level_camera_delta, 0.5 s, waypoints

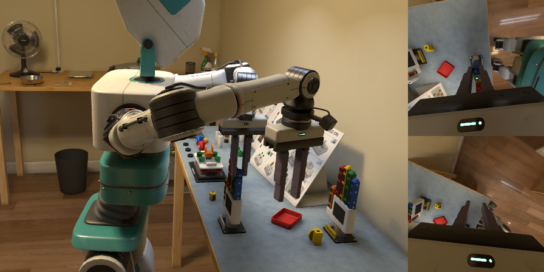R 213 435 898, 0 100 0, -90 0 -45, 36. L 127 498 1163, 0 100 -1, -98 0 -18, 21. Base. Camera 1553, 2 32 95, 100 -5 0

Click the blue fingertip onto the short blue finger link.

R500500500500500499500 L500509500501500500479 B500500500
